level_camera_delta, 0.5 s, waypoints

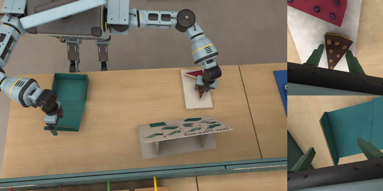R -375 1218 331, -1 97 -24, 3 24 97, 110. L 412 1318 579, 0 100 0, 98 0 -19, 58. Base. Camera 2090, 5 93 37, 100 -5 0

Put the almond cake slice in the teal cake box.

R500500500 L499505500500500500497 B500500500
